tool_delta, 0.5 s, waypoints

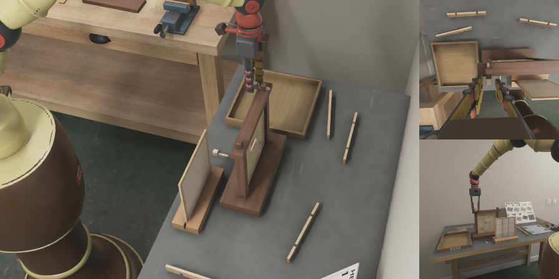R 23 1072 1091, 0 100 0, -34 0 -94, 30. Camera 1355, -7 77 64, 100 9 0

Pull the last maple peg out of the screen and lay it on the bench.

R500500500501499501480
